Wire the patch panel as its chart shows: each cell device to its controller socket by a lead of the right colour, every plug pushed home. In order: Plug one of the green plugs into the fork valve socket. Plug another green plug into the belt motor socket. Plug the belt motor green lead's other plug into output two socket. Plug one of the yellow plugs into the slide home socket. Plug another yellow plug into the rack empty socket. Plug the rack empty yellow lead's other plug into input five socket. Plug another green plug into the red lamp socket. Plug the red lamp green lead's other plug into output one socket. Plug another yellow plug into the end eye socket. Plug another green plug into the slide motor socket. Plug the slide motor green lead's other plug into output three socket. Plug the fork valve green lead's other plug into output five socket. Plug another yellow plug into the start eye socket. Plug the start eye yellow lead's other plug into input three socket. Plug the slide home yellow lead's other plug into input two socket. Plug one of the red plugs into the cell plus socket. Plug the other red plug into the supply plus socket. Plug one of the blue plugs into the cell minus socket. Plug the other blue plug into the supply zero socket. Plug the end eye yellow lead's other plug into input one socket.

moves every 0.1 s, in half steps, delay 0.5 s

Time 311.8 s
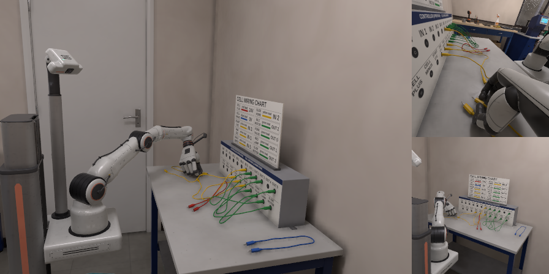C512 R497648662542590491479500402000t525550654i526581657m509562605r486557594l469555584e420588612

Rt503520490m500500496r500501496l500501497
Ri503481488m500500496r500501496l500501497
Ri504481489m500500496r500501496l500501497
R498498496m500501496r499501496l500501497
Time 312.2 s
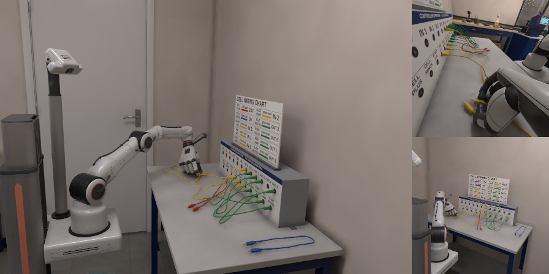C512 R497648662542590491479500402000t524552653i529578656m509561598r486557588l470557579e420588612

R498492496
R499484498t504521490m500502498r499502498
R497476499t504517492i503484491m500502498l500501499
R496462500t503513494i502488493m500502498r500502498l500501498
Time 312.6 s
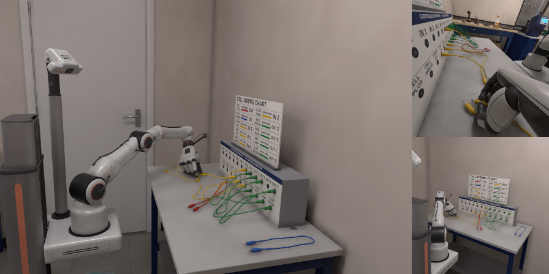C512 R497648662542591491479500402000t523552654i526578656m509561592r486558583l470558575e420588612

R496444500501498497500t502509496i500490495m500501498r500502498
R490426503501492493500t503512495i500489494m500500499
R482410505498484488500t503511495
R475400509497476481500t503510496i502491495m500500501l500500501
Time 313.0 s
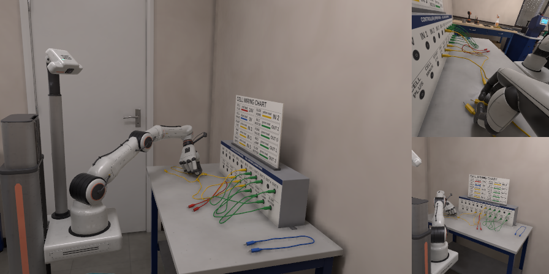C512 R497645662542591491479500402000t523553654i528578657m509564589r485560580l469559572e420587612

R473402510498472479500t503512494i503489493r500500501
R472402511499472478500t503514493i503487492l501499501
R472402511500476479500t503516492i502485491
R472400511499476482500t503518491i502483490
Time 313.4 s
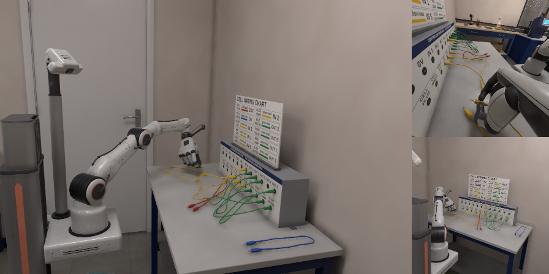C512 R495630664547588494486501401000t523552654i526578657m509564587r486562578l469560571e416580610

R473400512500476484500t504520489i503481488
R474396511503476485500t504521489i504480488
R477398508505478484500i504480487
R480396506505476484500
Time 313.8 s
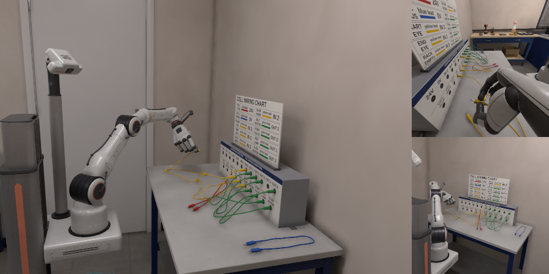C512 R490607667561579505507501400000t523553654i527578657m509565588r486561579l469559572e405564602

R483396502505476484500t503517491i503483490r499500499
R487394500506476486500
R490392498508476485500t504519490i504482488
R494394497508476485500t504521489i505480487
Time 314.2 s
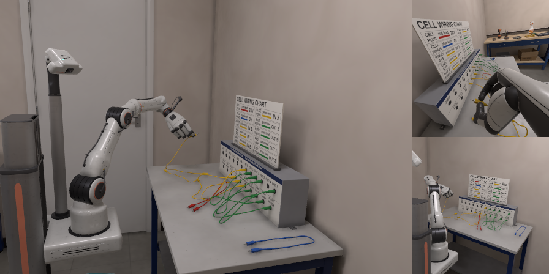C512 R485585671568571518526500403000t523553655i527578657m509565588r486561579l469559572e397554593

R494396497509476486500
R494394497509476486500
R494394497510474485500
R494396497511474487500
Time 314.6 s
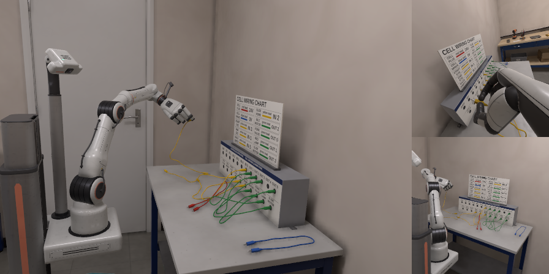C512 R482561672570563534543500410000t523553655i526578657m509565588r485561579l469559572e392547582

R495394496512474489500
R496394500512478489500
R498396508511484487500
R504408525511490487500
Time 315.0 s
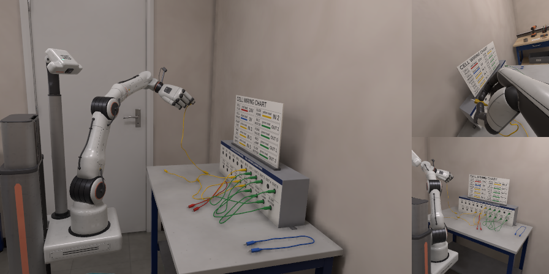C512 R481538673568553550559500419000t523553655i526578657m509565588r485561579l469559572e388542572

R513430545511496487500
R522458567513498486500
R532490585515500485500
R531518574515502485500
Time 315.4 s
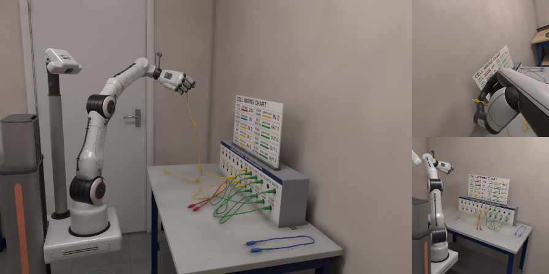C512 R480517674564544563570500429000t523553655i526578657m509565588r485561579l469559572e388541568

R522542545510502490500
R509548504509502495500
R499554473504504500500
R491562453498510505500
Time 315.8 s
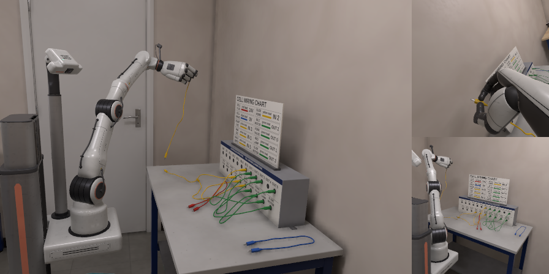C512 R484504689565532568573499431000t523553655i526578657m509565588r485561579l469559572e393550587

R484568440492518511500
R483572434487524514500
R482572433486528516500
R483572430487532518500
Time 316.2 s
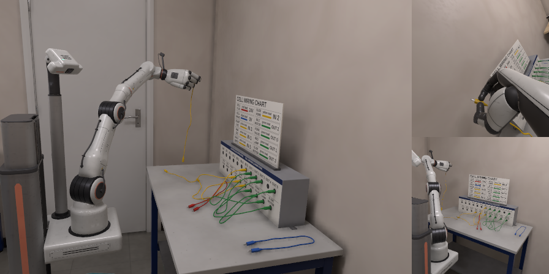C512 R487514693568526568571500429000t523553655i526578657m509565588r485561579l469559572e392547582

R484572432489530517500
R483574430491530516500
R484572427492530515500
R486574428493530517500t503520489
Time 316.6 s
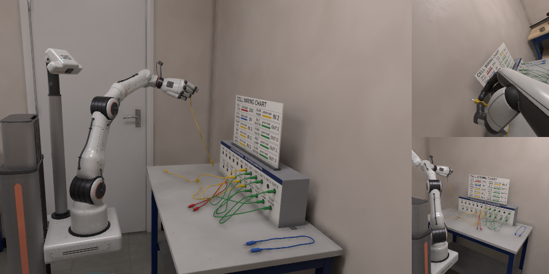C512 R484530678575536555559500419000t523553655i526578657m509565588r485561579l469559572e388543574

R490572426493526517500
R493572424493518517500
R498574420494512519500
R507572424493506522500
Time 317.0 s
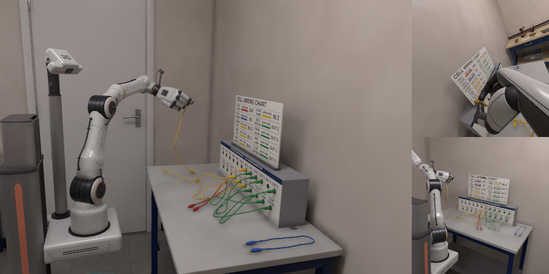C512 R480546662581547536541500409000t523553655i526578657m509565588r485561579l469559572e387541570

R517574425492504523500
R530574434493502520500
R543576445495502516500
R556576461498502513500
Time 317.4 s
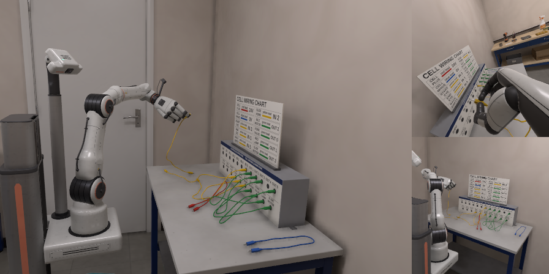C512 R479563645579557524529500404000t523553654i526578657m509565588r485561579l469559572e386539562

R565578477
R567578489
R568582495
R565582504
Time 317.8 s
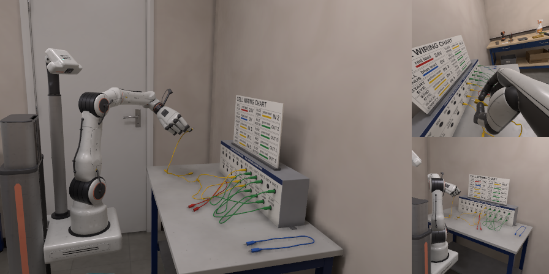C512 R485581631570568521528500404000t523553654i526578657m509565588r485561579l469559572e385538554

R563584507
R560584511
R561584513501500502500
R562582514501502502500
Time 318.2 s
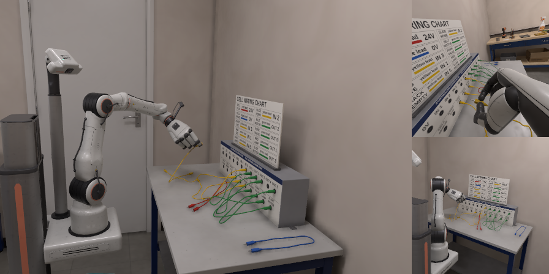C512 R500599628569570520527500404000t523553654i526578657m509565588r485561579l469559572e390539559

R561578513501502502500
R554566512t502520489i505479486
R541548510
R529530507
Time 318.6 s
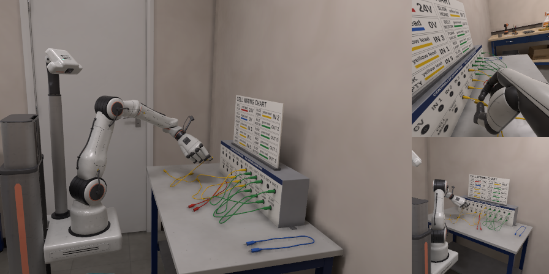C512 R513618630568571519527500404000t523553654i526578657m509565588r485561579l469559572e400543570

R516514505
R508506502
Rt501516492i504482489
R502500499t501512494i503486491m500500499r500501498l500501499
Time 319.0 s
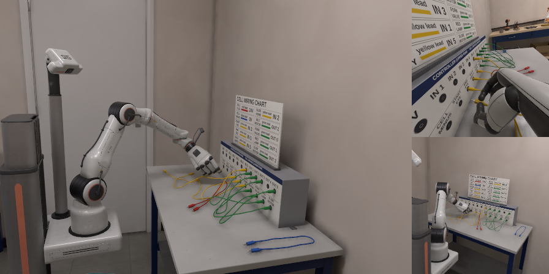C512 R524632633568571519526501403000t523553654i526578657m509565588r485561579l469559572e408549577

Rt500509496i502489494r500501499
hold
Rm500500501l501500501
R499498498
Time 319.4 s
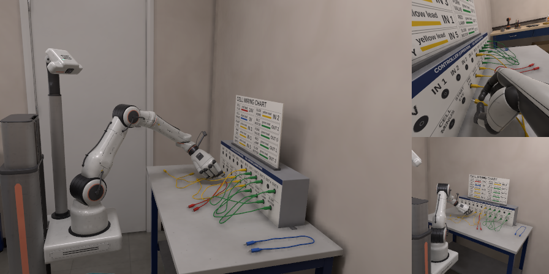C512 R528635634568571519526501403000t523553654i526578657m509565588r485561579l469559572e411552580

hold
hold
R499498498
hold
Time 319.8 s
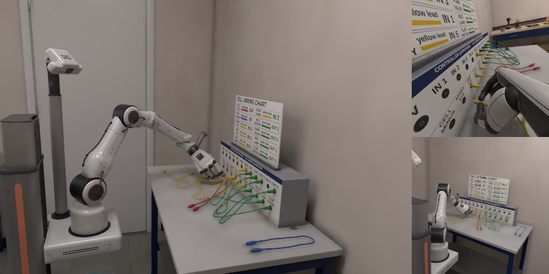C512 R528635634568571519526501403000t522552655i526578657m509565588r485562578l468560571e412552581

hold
hold
hold
hold
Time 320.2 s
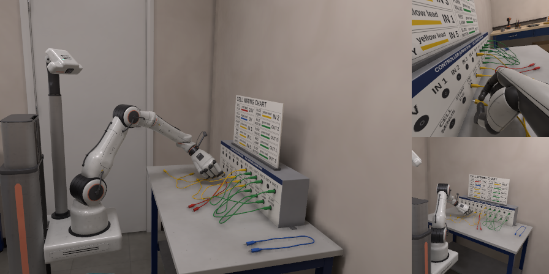C512 R528636634568571519526501403000t522552655i526578657m509565588r485562578l468560571e412552581

R501496497498502510500
R504496498497504520500
R504494500494504523500t500510495i502488492r500500501l501499501
R504496500493504522500t501512494i503486491
R506496499494504519500t501511495i503487492
R507496501494504519500t501512494i503486491r500500499
R505494502496502518500t501514493i503484490
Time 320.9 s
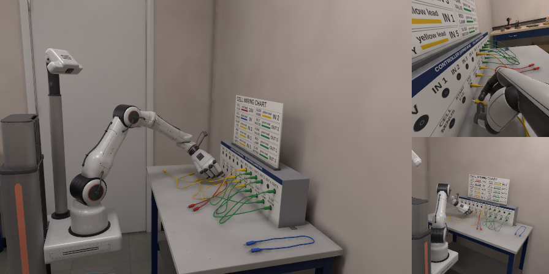C512 R528635634564575518525501403000t522552655i526578657m509565588r485562578l468560571e413553581

R504496500496502518500t500512494i502486491
R505496497495502516500t501514493i502485490
R506496499496504514500t501512494i501487492
R506496499498502513500
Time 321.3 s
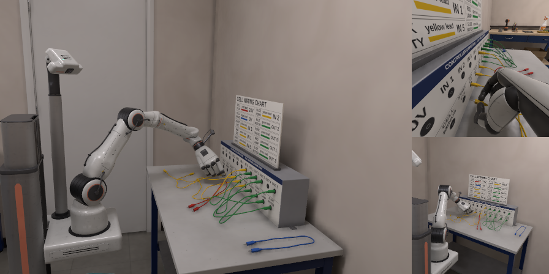C512 R529636634552585512522500402000t522552655i527578657m509565588r486562580l469559572e418557585

R504498500497502511500i498489493
R507498501t503514493i502485491
R510498502501500502500t503512495i503487492
R509498500t503511495
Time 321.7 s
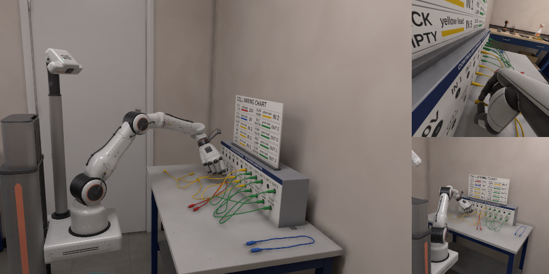C512 R529635634540591508520499402000t522552655i530577657m509565588r486561579l469559572e423562588

R506498499t502509496i502490494
R506498499
R506496499
R505498502
